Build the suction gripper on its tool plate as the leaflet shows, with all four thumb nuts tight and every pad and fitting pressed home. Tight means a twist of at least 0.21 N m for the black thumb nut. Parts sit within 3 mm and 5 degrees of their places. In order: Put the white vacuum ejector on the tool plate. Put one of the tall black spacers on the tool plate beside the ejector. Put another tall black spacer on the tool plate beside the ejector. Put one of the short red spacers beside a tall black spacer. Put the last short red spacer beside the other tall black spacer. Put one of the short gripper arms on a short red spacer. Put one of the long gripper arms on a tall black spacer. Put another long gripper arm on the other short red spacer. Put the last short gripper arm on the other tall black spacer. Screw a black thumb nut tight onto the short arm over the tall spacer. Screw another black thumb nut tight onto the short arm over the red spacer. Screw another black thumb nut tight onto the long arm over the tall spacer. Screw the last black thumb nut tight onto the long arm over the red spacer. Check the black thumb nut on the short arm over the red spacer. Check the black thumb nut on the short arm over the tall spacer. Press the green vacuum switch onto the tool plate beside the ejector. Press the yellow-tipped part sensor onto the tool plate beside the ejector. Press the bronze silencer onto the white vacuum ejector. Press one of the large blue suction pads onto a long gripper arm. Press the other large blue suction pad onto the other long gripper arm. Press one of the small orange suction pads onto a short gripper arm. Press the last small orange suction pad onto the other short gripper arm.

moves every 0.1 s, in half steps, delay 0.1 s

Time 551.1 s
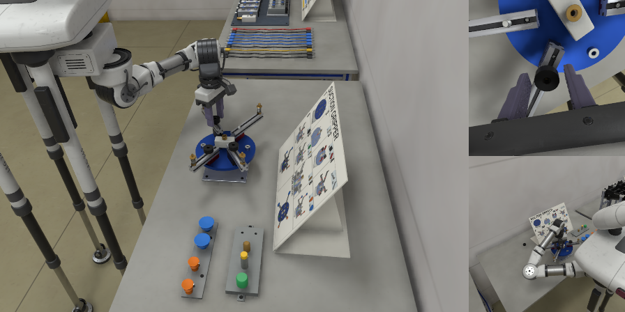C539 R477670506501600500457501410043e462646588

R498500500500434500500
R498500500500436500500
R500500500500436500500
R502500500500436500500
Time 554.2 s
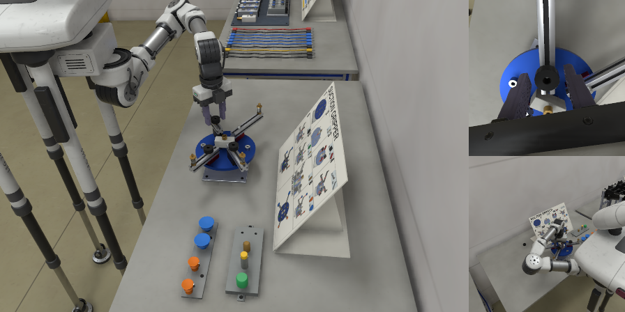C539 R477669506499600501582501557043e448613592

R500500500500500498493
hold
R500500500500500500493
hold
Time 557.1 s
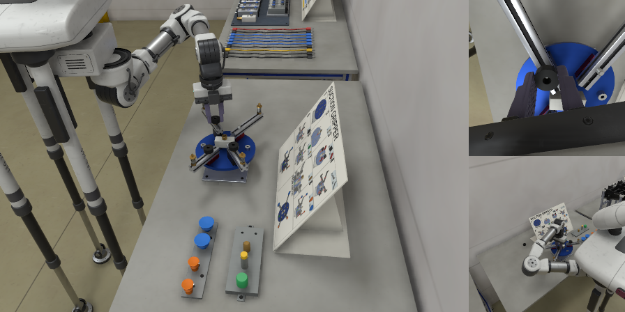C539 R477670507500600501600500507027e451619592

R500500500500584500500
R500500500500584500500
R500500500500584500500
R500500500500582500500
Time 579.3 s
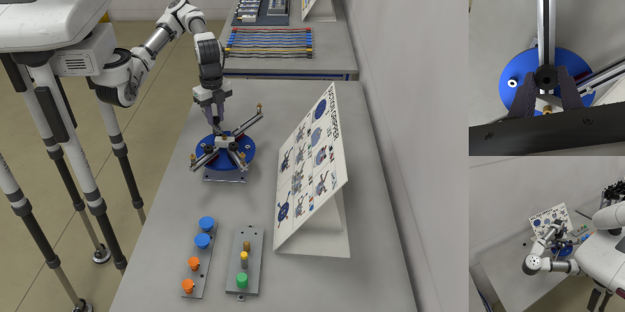C539 R477670506500600500582500557027e448614592

hold
R500500500500500500493
R500500500500500500504
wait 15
R500500500500508500500
R500500500500520500500
R500500500500528500500
R500500500500532500500
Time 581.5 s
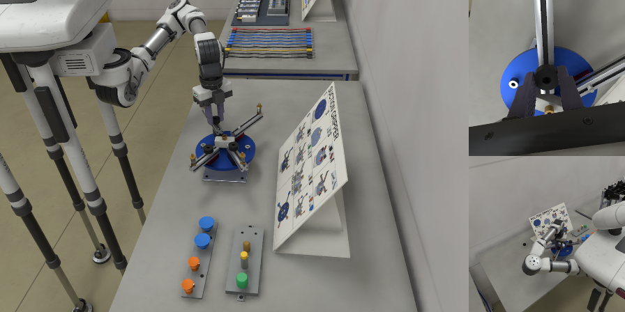C539 R477670506500600500587500549027e449615592

R500500500500532500500
R500500500500532500500
R500500500500532500500
R500500500500534500500
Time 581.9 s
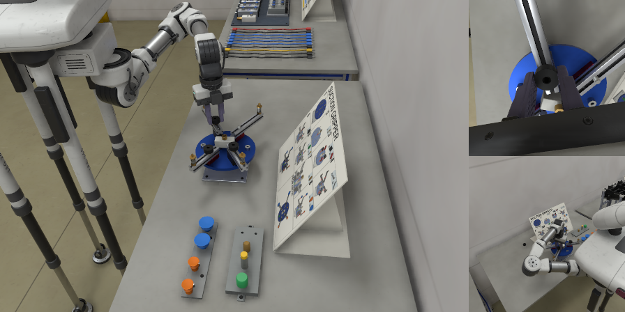C539 R477670506500600500595500531027e450618592

R500500500500534500500
R500500500500532500500
R500500500500532500500
R500500502500532500500
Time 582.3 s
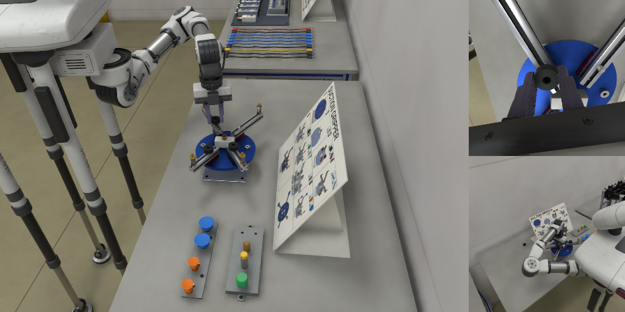C539 R477670506500600500600500508027e451621593

R500500502500532500500
R500500502500532500500
R500500500500532498500
R500500500500532498500
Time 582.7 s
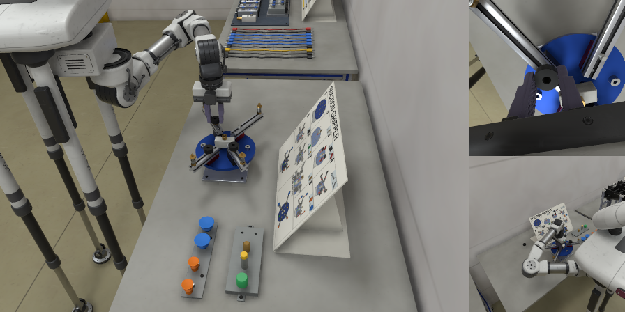C539 R477670506500600500599500485027e453625593

R500500500500532500500
R500500500502532500500
R500500500502526500500
hold
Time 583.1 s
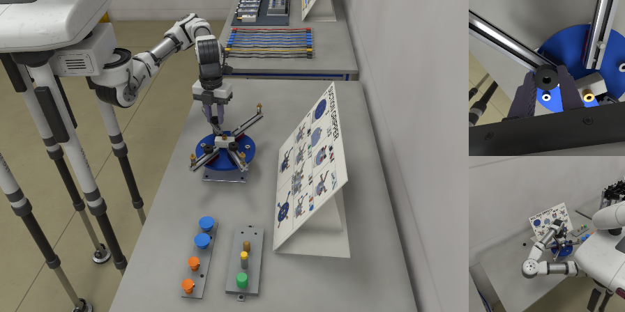C539 R477670506500600500593500462027e454627592

hold
R500500500500500500500
hold
R500500500500516500500
R500500500500546500500
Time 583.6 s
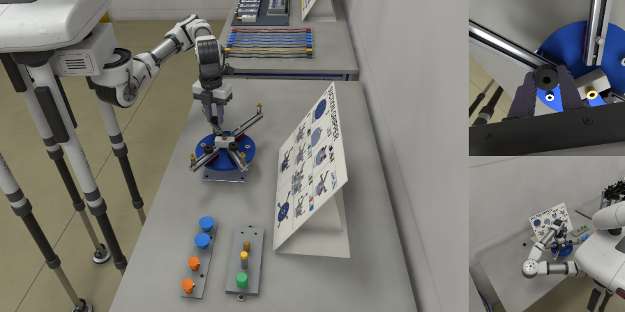C539 R477670506500600500590500457027e454628592

R500500500500570500500
R500500500500578500500
R500500500500578498500
R500500500500578498500
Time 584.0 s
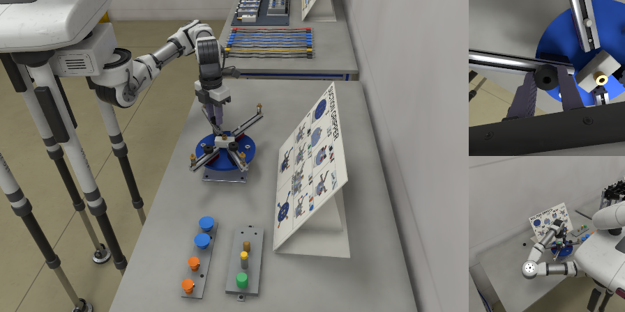C539 R477670506500600500565500424027e457634592

R500500500500578500500
R500500500500578500500
R500500500500578498500
R500500500501578498500
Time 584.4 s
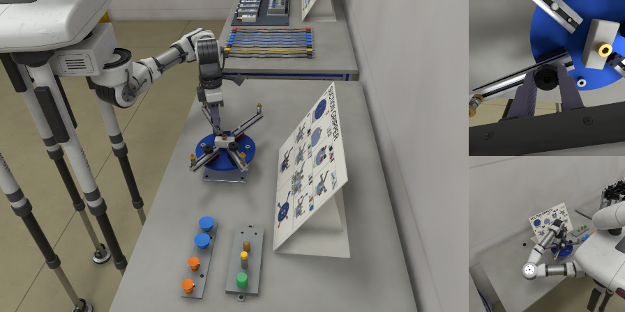C539 R477670506501600500508500400027e460642590

R500500502502578500500
R500500500500578500500
R500500500500578500500
R500500500500578500500
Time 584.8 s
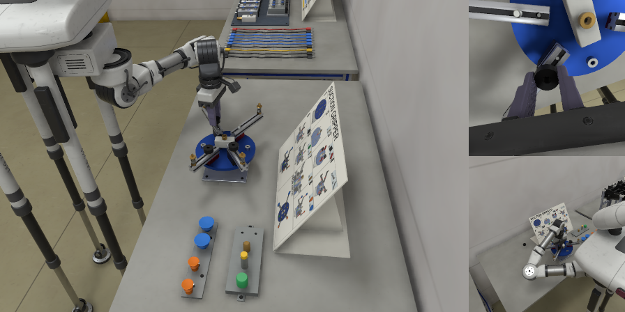C539 R477670507501600499460500408027e461647589

R500500500500578500500
R500500500501562498500
R500500500500534498500
R500500500500510500500
